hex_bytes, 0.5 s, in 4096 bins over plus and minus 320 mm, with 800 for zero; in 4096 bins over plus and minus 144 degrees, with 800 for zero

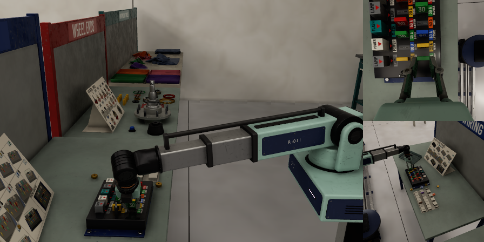R -156 647 1027, 1 87 50, 100 0 -2, 28. Base. Camera 1578, 1 32 95, 100 -2 0

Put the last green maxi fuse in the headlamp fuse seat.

7CD80285B800800800D59800800800
